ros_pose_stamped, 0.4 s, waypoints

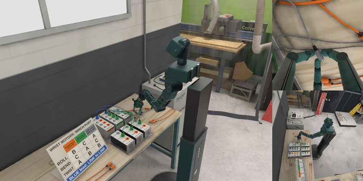R 533 -159 42, 2 -4 -100, -69 -73 2, 20, tips 0 -17 151, 16 9 151, -16 9 151. Base. Camera -559 1183 1252, 56 -67 -48, -78 -63 -2
pose: {position: {x: 0.5332, y: -0.1595, z: 0.0424}, orientation: {x: 0.929, y: -0.369, z: 0.016, w: 0.016}}
gripper: {position: 0.0196}
thumb: {thumb_x: 0.0000, thumb_y: -0.0173, thumb_z: 0.1513}
index: {index_x: 0.0159, index_y: 0.0092, index_z: 0.1513}
middle: {middle_x: -0.0161, middle_y: 0.0093, middle_z: 0.1510}
base: {forward: 0.0000, left: 0.0000, turn_left: 0.000}

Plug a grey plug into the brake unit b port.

pose: {position: {x: 0.4928, y: -0.2002, z: 0.0417}, orientation: {x: 0.988, y: -0.147, z: 0.043, w: 0.034}}
gripper: {position: 0.0047}
thumb: {thumb_x: 0.0000, thumb_y: -0.0159, thumb_z: 0.1506}
index: {index_x: 0.0071, index_y: 0.0063, index_z: 0.1475}
middle: {middle_x: -0.0091, middle_y: 0.0093, middle_z: 0.1490}
base: {forward: -0.0002, left: 0.0000, turn_left: 0.000}
